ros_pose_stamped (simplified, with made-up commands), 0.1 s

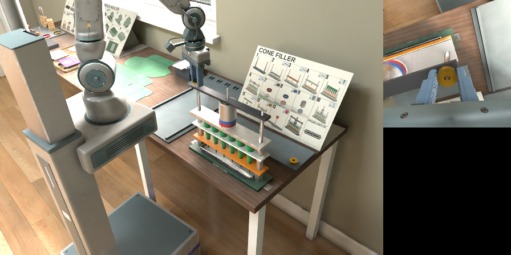R 298 -218 292, 0 0 -100, 34 94 0, 28. Base. Camera -470 -913 832, 59 57 -58, 66 -75 -7
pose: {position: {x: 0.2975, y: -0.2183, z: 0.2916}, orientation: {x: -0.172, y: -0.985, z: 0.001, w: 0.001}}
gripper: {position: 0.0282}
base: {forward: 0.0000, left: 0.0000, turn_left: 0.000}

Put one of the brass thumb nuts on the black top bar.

pose: {position: {x: 0.2975, y: -0.2183, z: 0.2917}, orientation: {x: -0.216, y: -0.976, z: 0.001, w: 0.001}}
gripper: {position: 0.0002}
base: {forward: 0.0000, left: -0.0001, turn_left: 0.000}
